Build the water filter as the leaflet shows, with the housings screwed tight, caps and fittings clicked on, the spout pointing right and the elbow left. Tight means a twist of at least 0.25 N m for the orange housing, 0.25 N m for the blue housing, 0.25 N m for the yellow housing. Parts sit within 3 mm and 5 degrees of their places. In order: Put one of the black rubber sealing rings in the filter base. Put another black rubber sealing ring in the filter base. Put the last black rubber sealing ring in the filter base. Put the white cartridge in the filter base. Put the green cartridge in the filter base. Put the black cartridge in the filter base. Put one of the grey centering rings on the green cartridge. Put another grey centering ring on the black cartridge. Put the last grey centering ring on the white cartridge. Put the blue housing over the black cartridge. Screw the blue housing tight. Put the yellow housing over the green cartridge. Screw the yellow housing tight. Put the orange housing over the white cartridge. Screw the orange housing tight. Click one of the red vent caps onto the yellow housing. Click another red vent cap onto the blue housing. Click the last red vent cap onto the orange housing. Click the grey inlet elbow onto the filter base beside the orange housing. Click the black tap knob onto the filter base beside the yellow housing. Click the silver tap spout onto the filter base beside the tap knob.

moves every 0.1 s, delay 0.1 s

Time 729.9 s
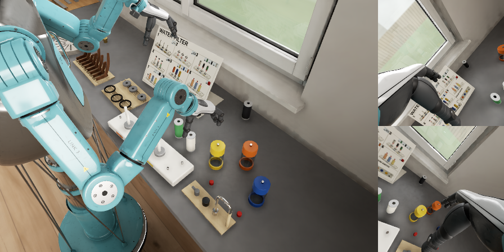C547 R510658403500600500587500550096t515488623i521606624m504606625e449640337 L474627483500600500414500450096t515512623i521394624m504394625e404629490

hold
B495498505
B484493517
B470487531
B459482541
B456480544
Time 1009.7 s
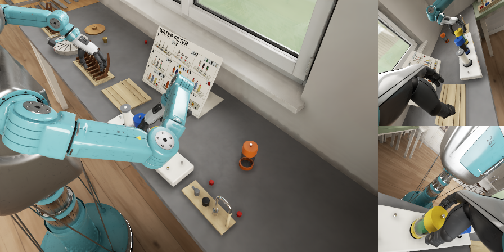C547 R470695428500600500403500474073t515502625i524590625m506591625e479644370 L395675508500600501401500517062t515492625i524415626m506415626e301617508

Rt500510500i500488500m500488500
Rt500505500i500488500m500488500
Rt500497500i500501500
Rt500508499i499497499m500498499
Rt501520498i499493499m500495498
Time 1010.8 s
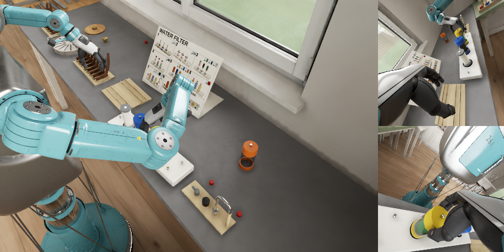C547 R470695428500600500403500477050t515512624i524578625m507577625e479644370 L395675508500600501401500517062t515492625i524415626m506415626e301617508

R500502500500519500500
R500502500500519500500
R500502500500519500500
R500502500500519500500
R500502500500519500500
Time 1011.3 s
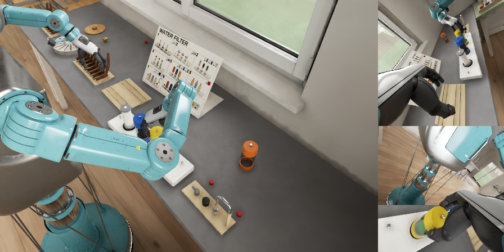C547 R470695428501600500401501511050t515512624i524577625m507577625e480646362 L395675508500600501401500517062t515492625i524415626m506415626e301617508

R500502500500519501500
R500502500500519501500
R500502500500519500500
R500502500500519500500
R500502500500519500500
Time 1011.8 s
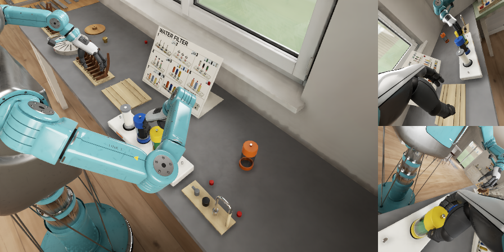C547 R470695428500600500410501544050t515512624i524577625m507577625e479648353 L395675508500600501401500517062t515492625i524415626m506415626e301617508

R500502499500519500500
R500502500501519500500
R500502500500519500500
R500502499500519500500
R500502500500519501500
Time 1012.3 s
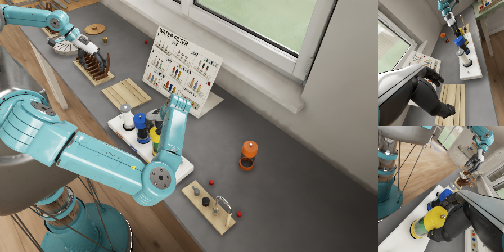C547 R470695428501600500430501572050t515512624i524577625m507577625e478648344 L395675508500600501401500517062t515492625i524415626m506415626e301617508

R500502500500519501500
R500502499500519500500
R500502499500519500500
R500502499500519500500
R500502499500519500500
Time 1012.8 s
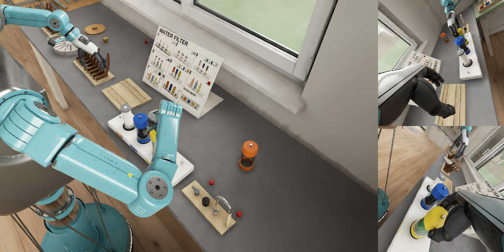C547 R470695428500600500459500591050t515512624i524577625m507577625e477648337 L395675508500600501401500517062t515492625i524415626m506415626e301617508

R500502499500519500500
R500502499500519500500
R500502499500519500500
R500503499500519500500
R499503499500519500500t504528495m499486496
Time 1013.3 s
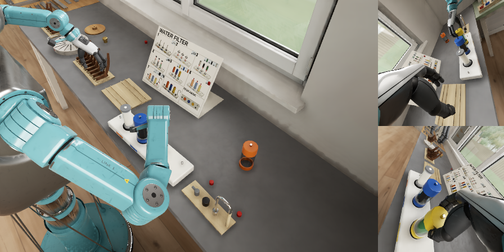C547 R470695428500600500492500600050t515512624i524577625m507577625e474649333 L395675508500600501401500517062t515492625i524415626m506415626e301617508

R499502499500519500500
R500502499500519501500
R499502499500519501500
R499503499500519500500
R499503499499519500500
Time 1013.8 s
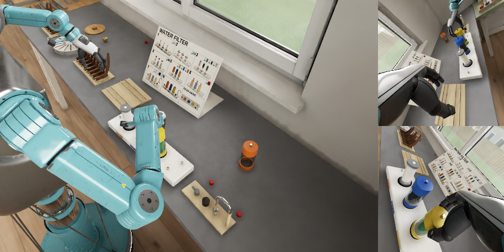C547 R471695428500600500526500597050t515512625i524577625m506577625e471654332 L395675508500600501401500517062t515492625i524415626m506415626e301617508

R499502499499519500500
R499502499500519500500
R499502499500519500500
R499503500500519500500
R499502500499519500500
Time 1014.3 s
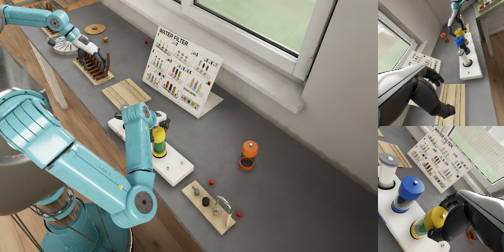C547 R471695428500600500557500582050t516512625i524577625m506576625e466661335 L395675508500600501401500517062t515492625i524415626m506415626e301617508

R499502499499519500500
R499502499500519500500
R498502499500520500500
R498502500500519500500
R499502500499519500500
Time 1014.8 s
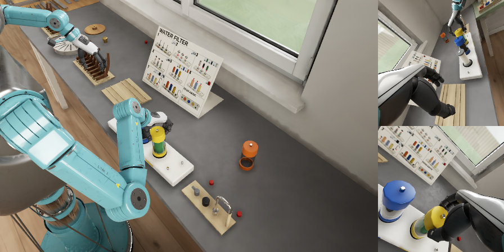C547 R471695428500600500582500558050t516512625i524577625m506576625e460667342 L395675508500600501401500517062t515492625i524415626m506415626e301617508

R499503500499519500500
R498502500500519500500
R498502500500519500500
R498502500499519500500
R498502500499519500500t502528494
